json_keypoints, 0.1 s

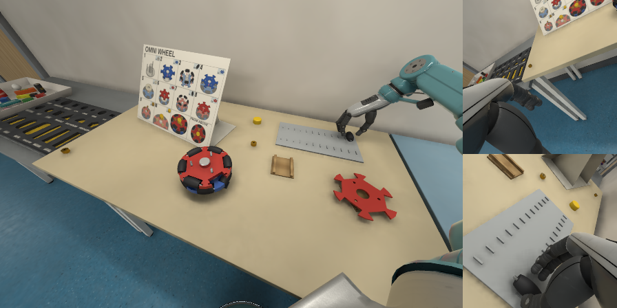R 466 -626 38, -9 -11 -99, 65 75 -15, 31, tips 15 24 124, 23 70 125, 6 69 126. L 313 440 173, 0 0 -100, -99 17 0, 96, tips 15 13 123, 24 -101 126, 6 -106 125. Base. Head -23 44. Camera 203 -31 382, 66 -27 -70, -38 -92 0
{"right": {"points": [476.7, -612.9, 156.3, 448.9, -645.4, 41.3, 482.1, -607.3, 33.9], "thumb": [15.0, 23.6, 124.3], "index": [23.5, 69.8, 125.4], "middle": [6.5, 69.5, 125.7]}, "left": {"points": [313.8, 439.7, 293.2, 256.3, 449.7, 173.3, 370.6, 429.9, 173.0], "thumb": [15.3, 12.7, 122.8], "index": [23.5, -101.4, 125.7], "middle": [6.1, -106.3, 125.2]}, "base": [0.0, 0.0, 0.000], "head": [-0.394, 0.773]}

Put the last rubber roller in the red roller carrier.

{"right": {"points": [474.8, -614.5, 144.4, 447.0, -647.0, 29.3, 480.7, -608.5, 21.9], "thumb": [15.0, 23.4, 124.3], "index": [23.4, 69.8, 125.4], "middle": [6.5, 69.6, 125.7]}, "left": {"thumb": [15.3, 12.8, 123.1], "index": [23.8, -105.5, 124.1], "middle": [6.0, -105.9, 125.1]}, "base": [0.0, 0.1, 0.000], "head": [-0.391, 0.773]}
